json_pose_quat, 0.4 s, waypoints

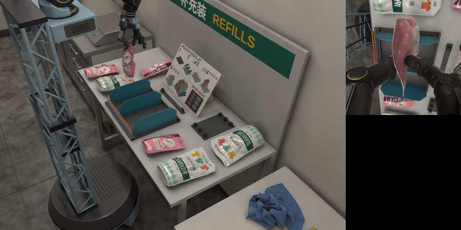R 434 110 350, -16 2 -99, 98 -9 -16, 0, tips 0 -11 176, 30 95 176, 0 13 178, -30 94 177. Camera -361 -1431 1301, 44 61 -66, 81 -59 0
{"arm": {"position": [0.434, 0.110, 0.350], "rotation": [0.062, -0.736, -0.672, 0.052], "gripper": 0.000, "thumb": [0.000, -0.011, 0.176], "index": [0.030, 0.095, 0.176], "middle": [0.000, 0.013, 0.178], "ring": [-0.030, 0.094, 0.177]}}

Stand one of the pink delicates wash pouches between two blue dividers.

{"arm": {"position": [0.342, 0.003, 0.344], "rotation": [0.075, -0.735, -0.671, 0.070], "thumb": [0.000, -0.001, 0.171], "middle": [0.000, -0.003, 0.171], "ring": [-0.030, 0.095, 0.176]}}
